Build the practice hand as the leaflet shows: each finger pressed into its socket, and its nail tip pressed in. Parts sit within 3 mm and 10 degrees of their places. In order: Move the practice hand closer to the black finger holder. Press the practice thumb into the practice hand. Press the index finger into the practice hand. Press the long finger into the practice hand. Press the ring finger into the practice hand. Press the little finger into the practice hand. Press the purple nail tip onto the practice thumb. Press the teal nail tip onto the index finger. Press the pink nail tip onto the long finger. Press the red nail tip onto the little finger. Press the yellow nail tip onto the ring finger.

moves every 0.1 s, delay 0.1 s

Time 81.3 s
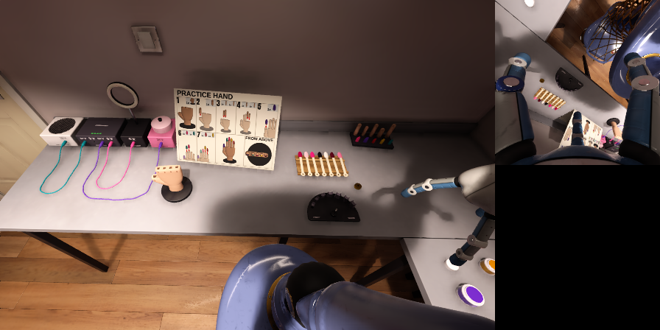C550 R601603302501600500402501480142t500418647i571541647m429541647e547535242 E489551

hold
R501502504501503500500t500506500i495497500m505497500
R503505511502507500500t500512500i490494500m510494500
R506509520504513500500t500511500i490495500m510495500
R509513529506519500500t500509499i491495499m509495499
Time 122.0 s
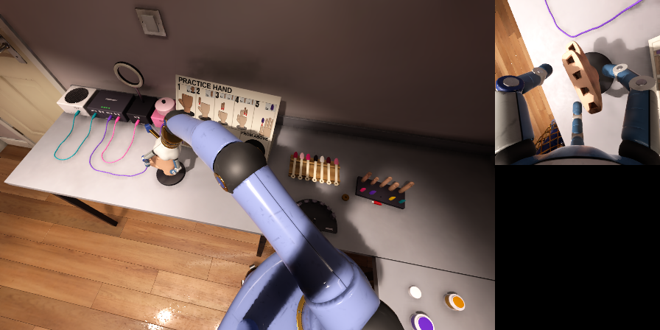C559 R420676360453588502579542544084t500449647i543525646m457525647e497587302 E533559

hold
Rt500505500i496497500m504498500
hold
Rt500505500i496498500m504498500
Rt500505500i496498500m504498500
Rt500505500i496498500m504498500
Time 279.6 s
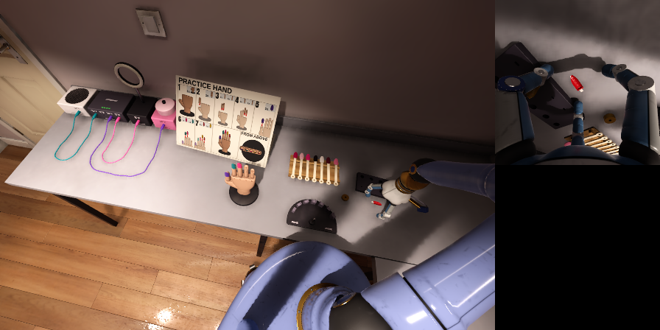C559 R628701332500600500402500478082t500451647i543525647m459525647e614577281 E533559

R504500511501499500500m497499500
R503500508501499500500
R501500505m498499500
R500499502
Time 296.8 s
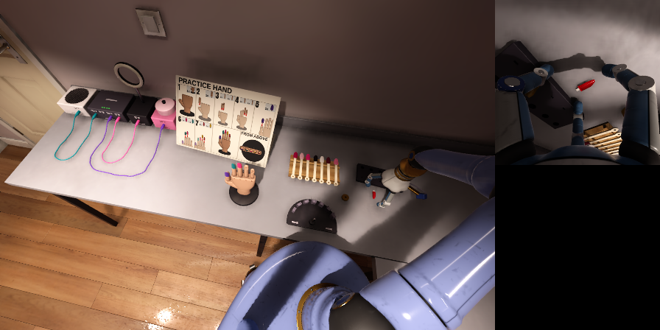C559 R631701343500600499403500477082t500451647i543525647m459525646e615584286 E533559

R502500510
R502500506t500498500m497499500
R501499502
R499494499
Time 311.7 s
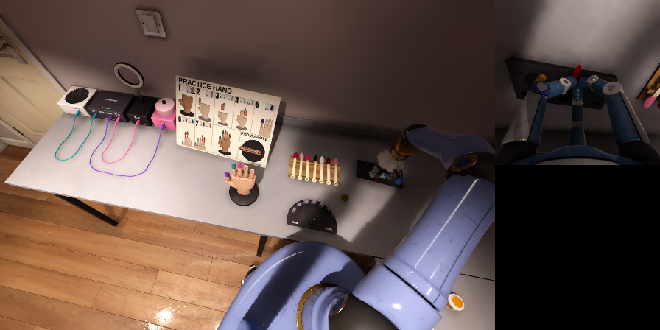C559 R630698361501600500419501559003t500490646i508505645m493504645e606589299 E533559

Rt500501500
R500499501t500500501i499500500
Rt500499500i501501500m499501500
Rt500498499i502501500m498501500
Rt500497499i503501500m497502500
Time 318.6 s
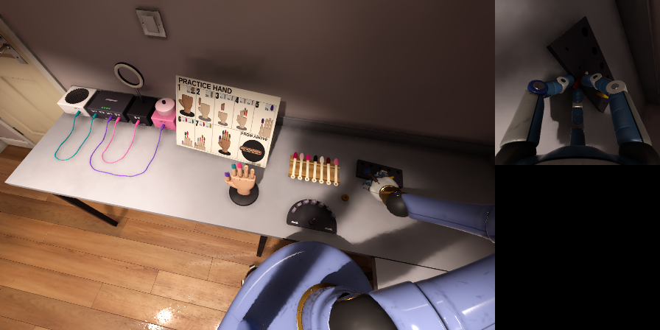C559 R629700355524571567594465504013t500486647i512507646m487508646e626589268 E533559

Rt500505500i496497500m504498500
Rt500501500i499499500m501499500
Rt500503498i495497497m504497497
hold
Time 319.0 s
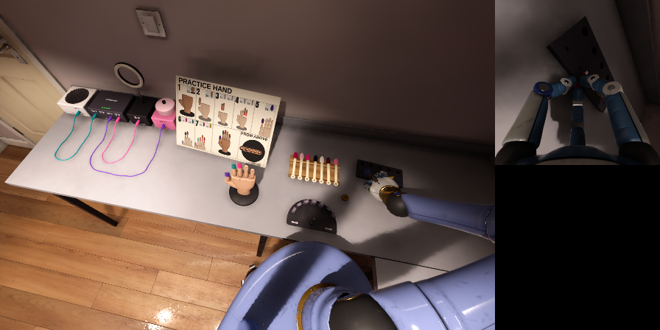C559 R629700355524571567594465504007t500490647i510506647m489507647e626589268 E533559

hold
Rm503498498
Rm502498499
hold
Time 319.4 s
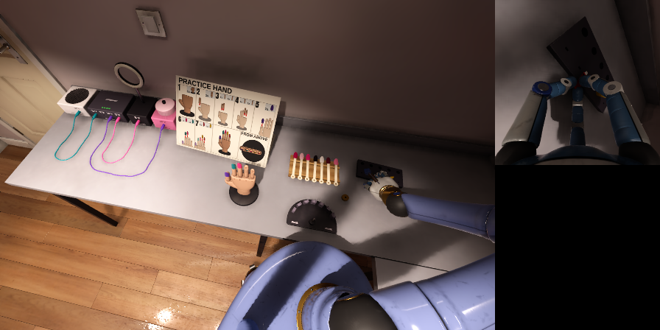C559 R629700355524571567594465504006t500490647i510506647m490506646e626589268 E533559

hold
hold
R500497501
R500494501
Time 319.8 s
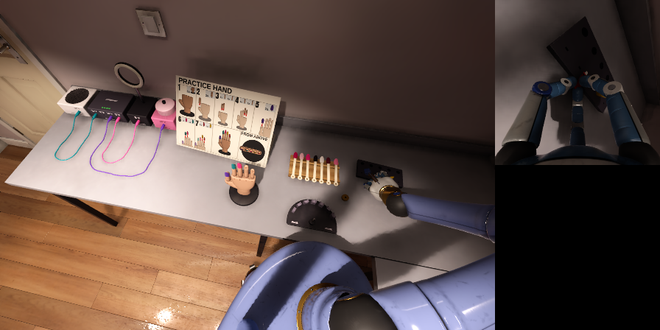C559 R629700355524571567594465504007t500490647i510506647m490506646e626589268 E533559

R501493502
R501493502i499500499m503498498
R501493502
R501493502499500500500i499500500m503498499
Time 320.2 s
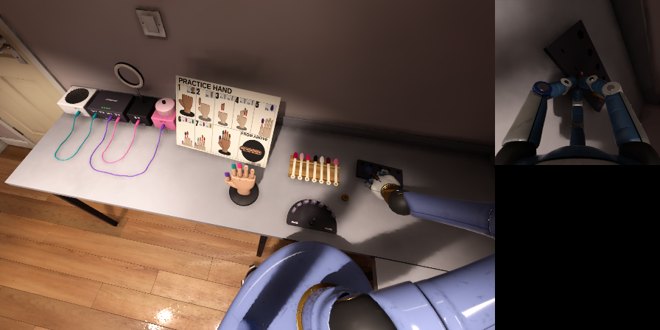C559 R629697356524571567594465504004t500491646i508505645m490506646e625586268 E533559

R501494502497500501500i498499499
R501495502495500502500
R501496501493500502500t500502499
R501497501493500502500
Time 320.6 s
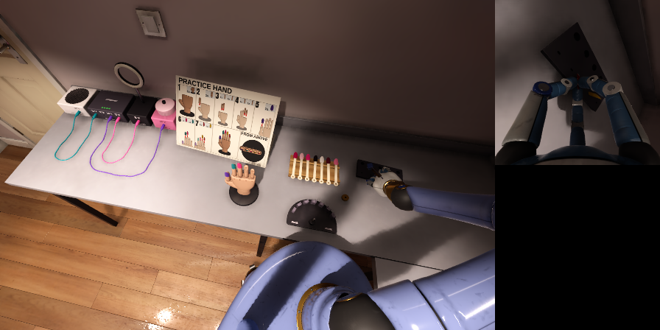C559 R629695356522574564594467505003t500492646i508505645m491505646e622581271 E533559

R500497501493499502500
R500497501493499502500
R500497501493500502500
R501497502493500502500
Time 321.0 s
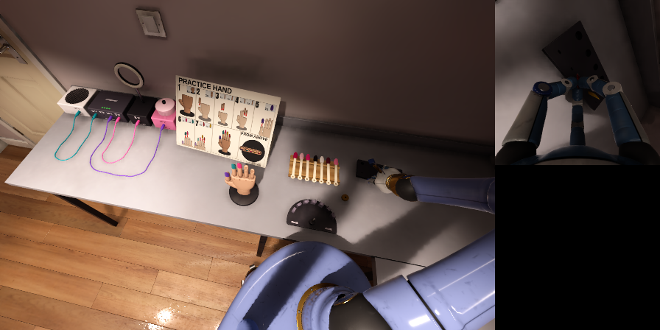C559 R630694356520581556595470510002t500492646i508505645m491505646e616575277 E533559

R501497502493499502500
R500498501493499502500
R500498501493500502500i499498499
R501497502494500502500
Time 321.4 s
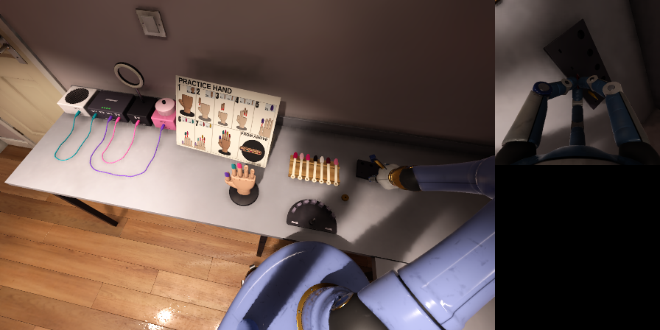C559 R630693357516587547596475514002t500492646i508505645m491505646e605569287 E533559

R501497502494500502500
R500498501493500502500
R500498501493499502500
R500497502493499502500i498499500
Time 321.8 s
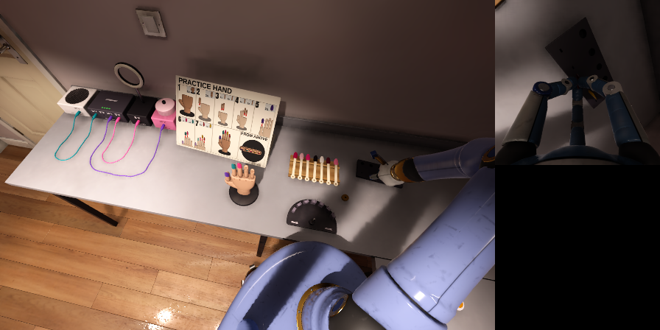C559 R630692357513591539596479516002t500492646i508505645m492505646e599568293 E533559

R501497502493500502500
R501498502493500502500
R501498501493500502500
R501498501493499502500t500502499m502499499
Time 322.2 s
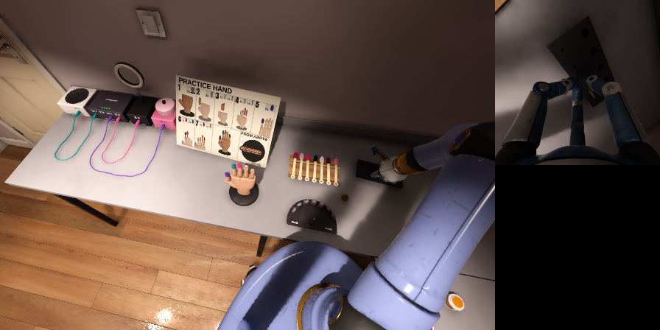C559 R630691358510595530597484519002t500492646i508505646m492505646e591568300 E533559

R500498501494499502500
R500498501494500503500
R500497502493500503500e490508511
R501498501493499502500e491508511
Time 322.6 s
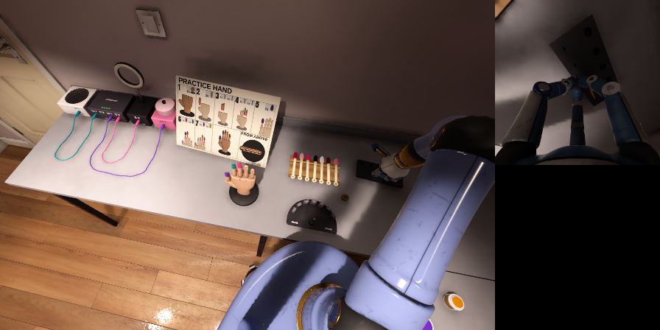C559 R630690358506598521597490521002t500492646i508505646m492505646e587571304 E533559

R500498501495499501500
R500498500497500501500
hold
Ri498498498
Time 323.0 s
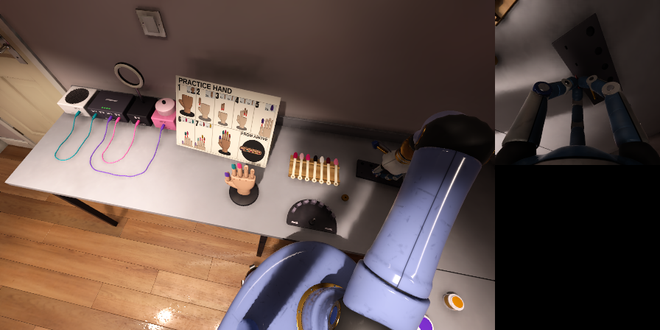C559 R630690358504599513597494522002t500492646i508505646m492505646e584573307 E533559

hold
hold
Ri498499499
hold
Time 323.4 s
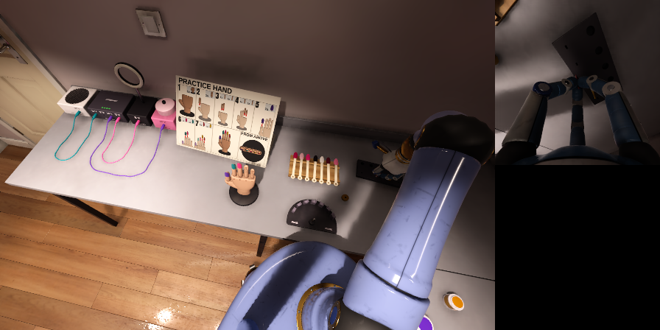C559 R630690358503599513597494522002t500492646i508504646m492505646e584573307 E533559

hold
R504500501t500504498i494497497m505497497
R508501501501500499500t500505498i494496497m506497497
R510501501
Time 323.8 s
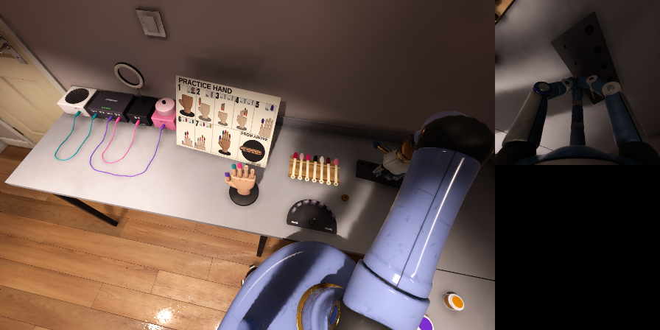C559 R631690358504599513597494522001t500492645i508504645m492504645e585574307 E533559

R510500501502501499500i494496497
R508502501
R506504501
R504505500501500499500
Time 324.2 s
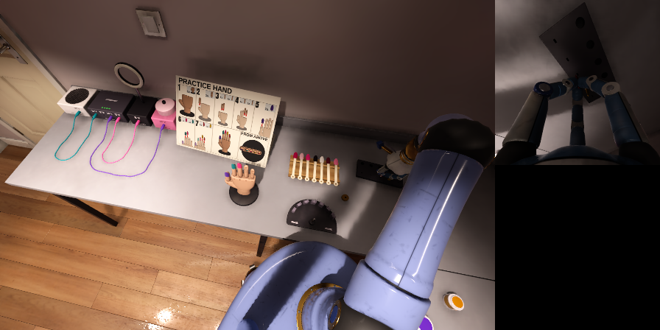C559 R635691359505599515597492521000t500493646i508504646m492504645e587575307 E533559

R501506500
R500504500
hold
hold
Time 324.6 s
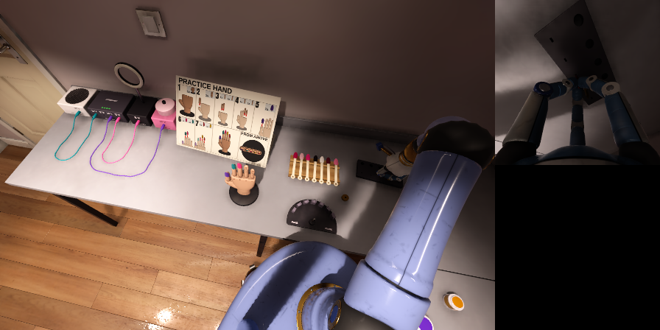C559 R636693359506599516597491521000t500493646i508504646m492504645e588577307 E533559

hold
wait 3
R500501499500502500500
R500502499499503499500
hold
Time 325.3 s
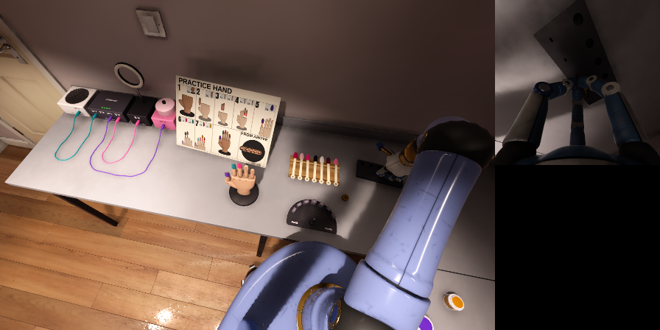C559 R636693359506599515598491519000t500493646i508504646m492504645e588577307 E533559

R500501500
hold
R500502500
R500503500
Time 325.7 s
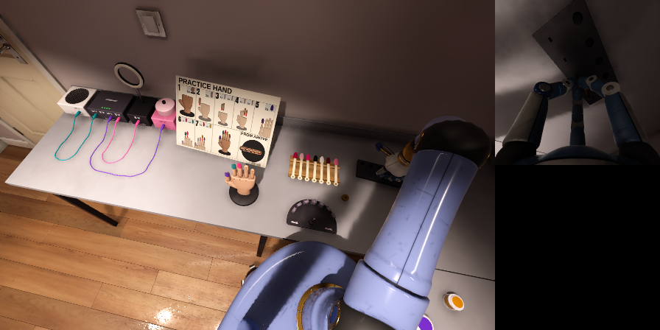C559 R636694359507599515598490519000t500493646i508504646m492504645e587577308 E533559

R500503500
hold
hold
hold
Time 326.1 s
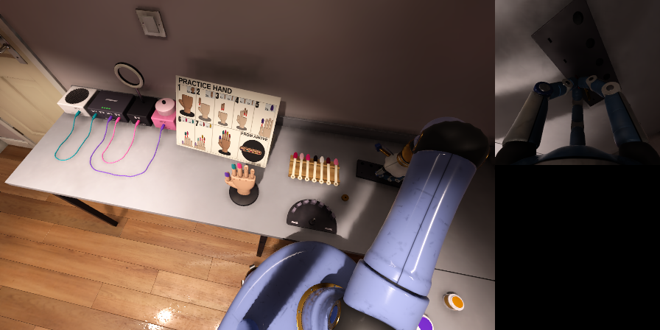C559 R636695359507599515598490519000t500493646i508504646m492504645e587578308 E533559

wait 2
R500500499
R500501499
R499502500
hold
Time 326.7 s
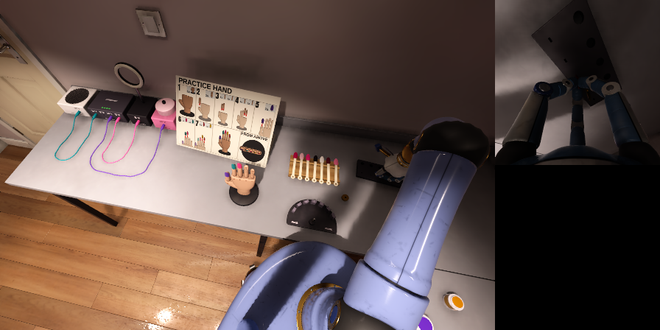C559 R636695359507599515598490519000t500493646i508504646m492504645e587578308 E533559

hold
Rt500503498i495497497m504499498
Rt500501499i498499499m501500499
Rt500499500i501500500m499500500
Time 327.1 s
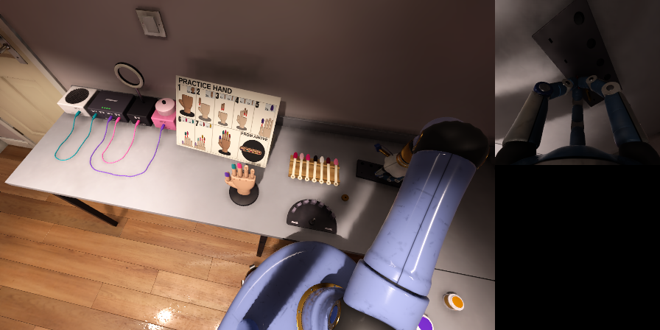C559 R636695359507599515598490519001t500492645i508505646m492505645e587578308 E533559

Rt500499500i501501500m499501500
Rt500498500i502501500m498501500
Rt500497500i502501500m498501500
Rt500493500i505503500m495503500
Rt500488501i509505501m490506501
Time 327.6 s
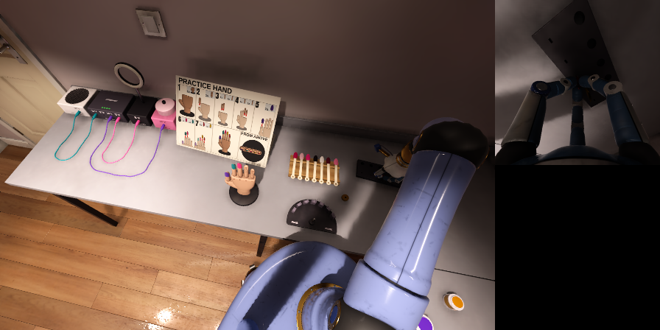C559 R636695359507599515598490519007t500489646i510506646m490506645e587578308 E533559

Rm492505501
hold
Rt500498500i503502500m498501501
Rt500499500
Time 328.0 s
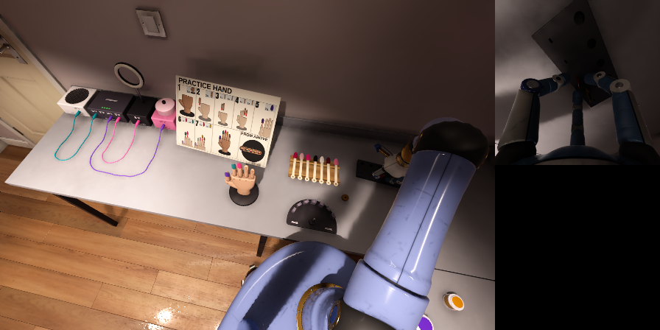C559 R636695359507599515598490519027t500478646i519511647m482511646e587578308 E533559

hold
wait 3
R500489500
R501479500500498500500t500502500i498499500m502499500
R500478500499488499500t500505498i494496497m507496497
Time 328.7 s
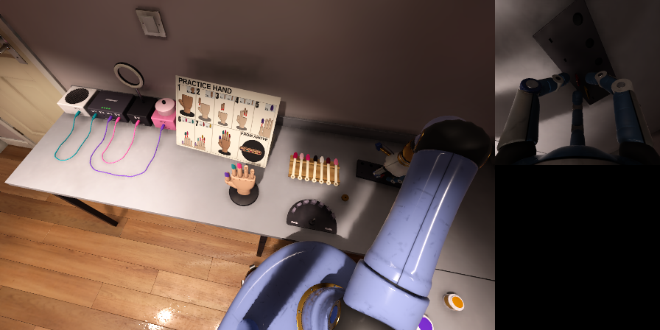C559 R636692359507599515598490519029t500478646i520511647m481511647e587577308 E533559

R500482500497476497500t500502500i498499500m501499500
R501490500495468497500t500504498i494497497m506496497
R500497501494464497500t500509496i488493494m512493494
R500500501495462497500t500499501i502501501m498501501
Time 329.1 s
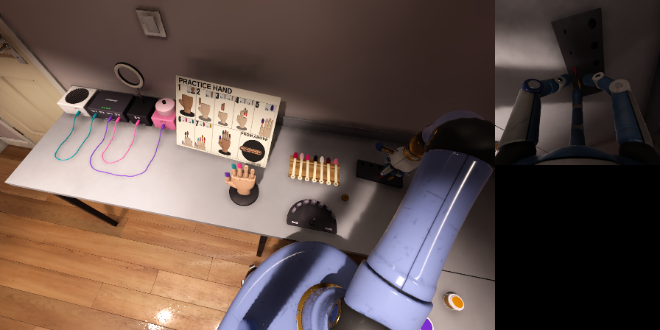C559 R636686359506599512583488555017t500483645i514508644m487507645e587573305 E533559

R500501501495462497500
R500501501495462498500t500494503m492505504
R501500501496462499500
R501500501496461499500
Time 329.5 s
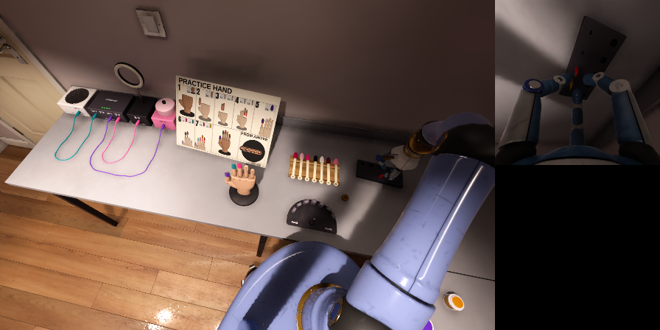C559 R635686359504600507537492593022t500481646i517510646m484509646e591575304 E533559

R501500500496461499500
R500501500496462499500
R500500501497463500500
R500500501497465500500
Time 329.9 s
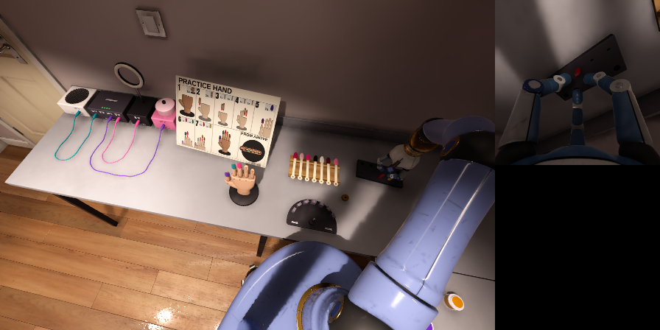C559 R636686359502600503479497598024t500480647i517510646m483510647e596577302 E533559

R500501501497469500500
R500500501498475501500
R500500500499481501500
R500500500499488500500
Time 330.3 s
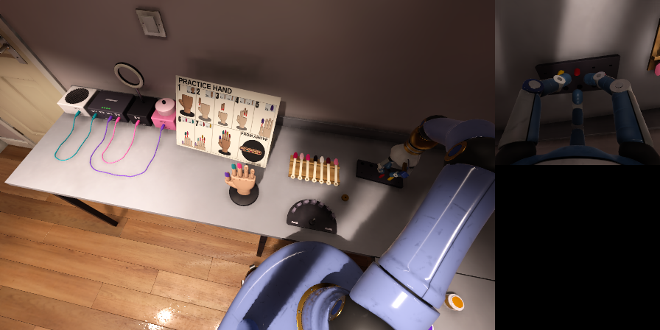C559 R636686359500600500439500579024t500480647i517510646m483510647e599580301 E533559

R500500500500493500500
hold
hold
hold
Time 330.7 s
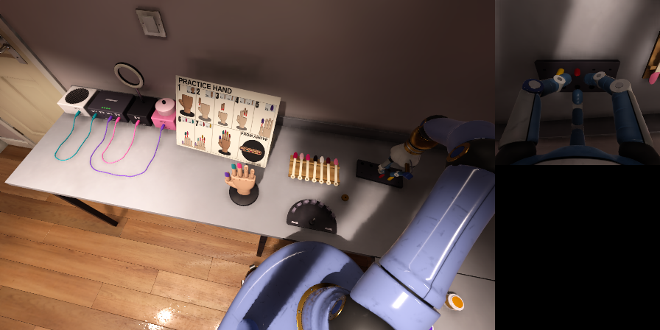C559 R636686359500600500432500573024t500480647i517510646m483510647e600580300 E533559

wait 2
R500510500
R500519500
R501518500
R500512499
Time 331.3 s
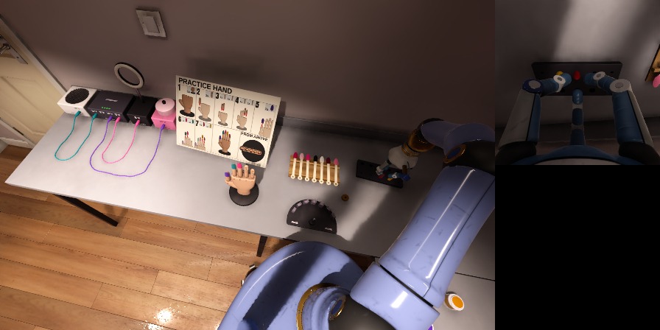C559 R636691359500600500432500573024t500480647i517510646m483510647e600583301 E533559

R500506499500500500500
R500502500
hold
hold
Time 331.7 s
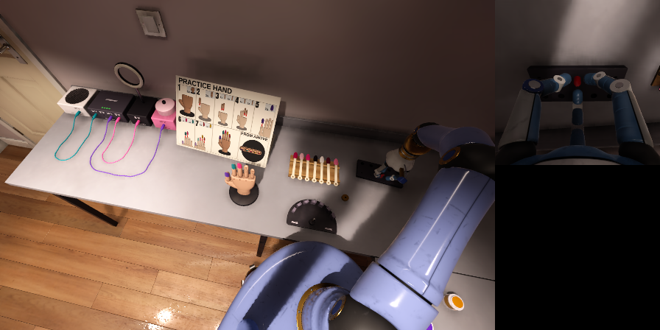C559 R636694359500600500432500573024t500480647i517510646m483510647e601586302 E533559

hold
Rt500505500i496498500m504497500
hold
Rt500505500m505497500
Rt500505500i496498500m505497500
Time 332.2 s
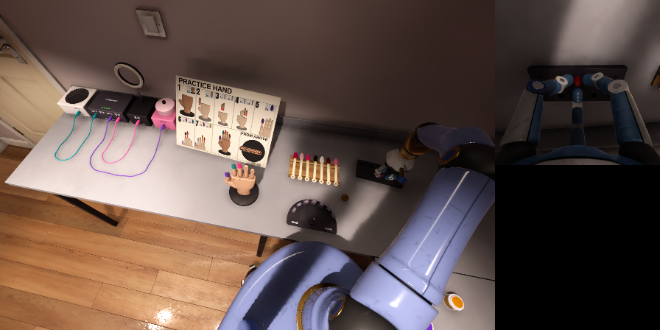C559 R636694359500600500432500573016t500485647i514508646m486508647e601586302 E533559

Rt500505500i496498500m505497500
Rt500505500i496498500m505497500
Rt500505500i496498500m505497500
Rt500505500i496498500m505497500
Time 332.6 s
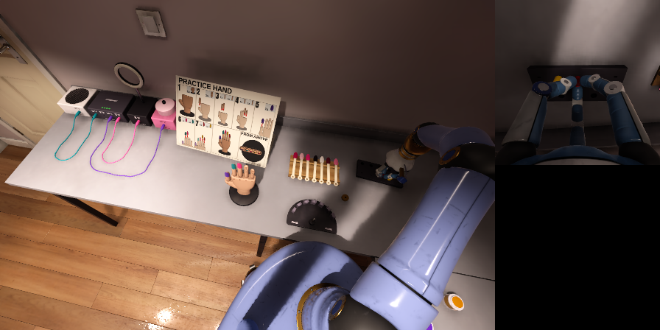C559 R636694359500600500432500573005t500490647i510506646m492504647e601586302 E533559

Rt500501500i498499500m501500499
Rt500504497i496497497m506497496
Rt500506496i493496495m509495494
Rt500505497i495497496m508496495
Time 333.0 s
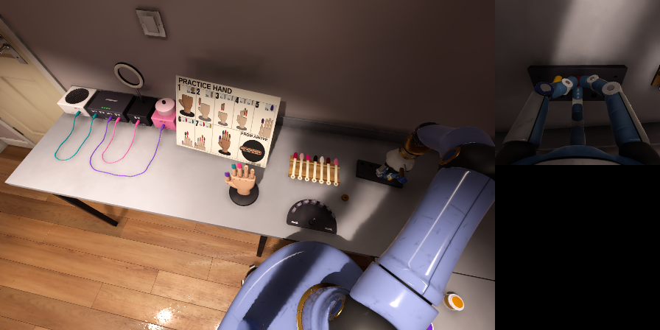C559 R636694359500600500432500573002t500492647i509505646m493504647e601585302 E533559

Rt500503498i496498498m506496497
hold
Rt500504498
hold
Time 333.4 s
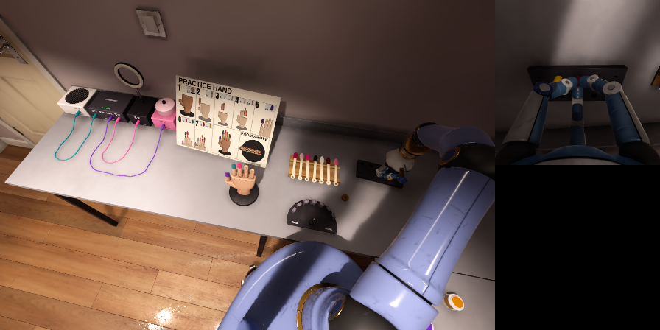C559 R636694359500600500432500573002t500492646i509505646m493504647e601586302 E533559

hold
Rt500507497i492496496m510494494
R500498500t500510495i488493493m514492491
R500491499t500510494i488493492m514491490
R499482499t500510494i488493492m515491490
R497469500
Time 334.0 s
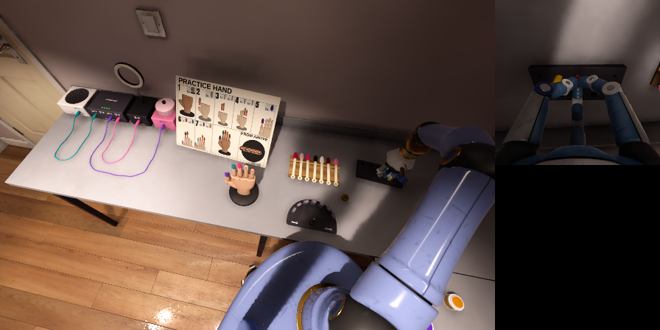C559 R636693359500600500432500573000t500493646i508504646m494503647e601584301 E533559

R492461500500499500500i488494493
R474462498t500511494i487494492m516491489
R456466496500498500500t500512493i486493491m517490488
R446468494501498500500e467457490
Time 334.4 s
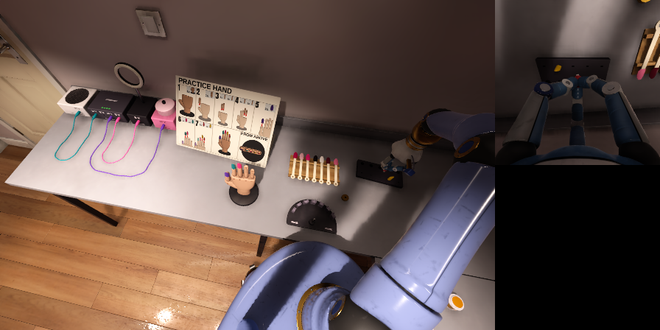C559 R630678359500600501431500573000t500493646i508504645m494503647e596572298 E533559

R443471491501498500500t500512494
R442471490501498500500
R442471491500498500500
R442471492500498500500
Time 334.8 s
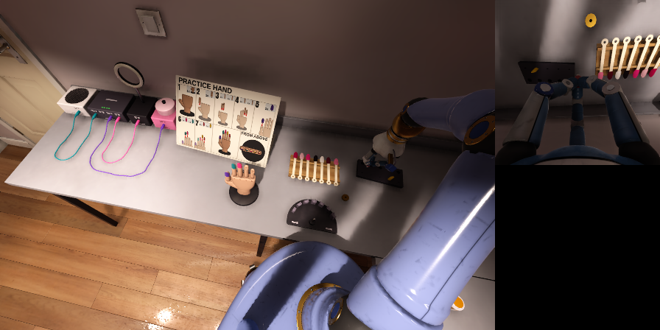C559 R606664355502600503429499570000t500493646i508504645m494503647e581553292 E533559

R443472493501497501500
R443472492501497501500
R442472491500498500500
R442472491500498500500
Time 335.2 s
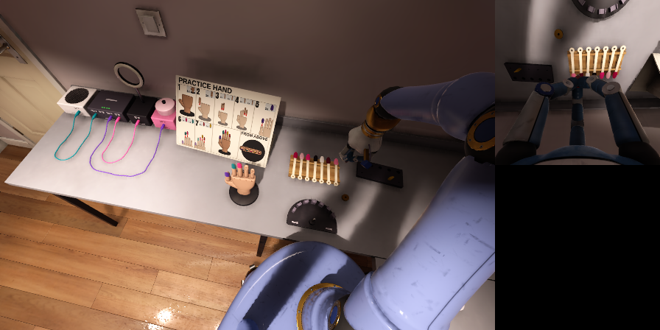C559 R581651352502600506426498568000t500493646i508504645m494503647e567541283 E533559

R442471491501498500500i486494492
R443471491501498500500
R443472491500498500500
R442474492501497500500
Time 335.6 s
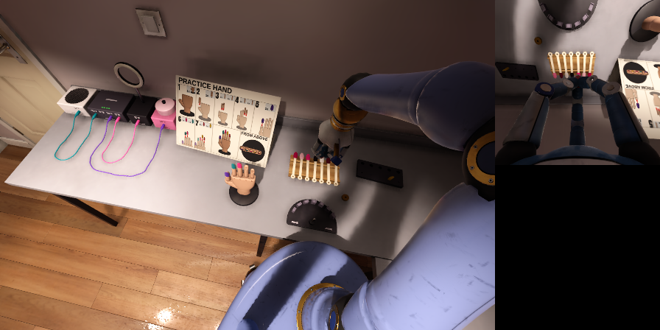C559 R556639347503600508425497566000t500494646i508504645m494504647e556534273 E533559

R442477492501497500500
R440483491501498500500
R439491491501498500500
R444501492501498500500i486495492m516489489
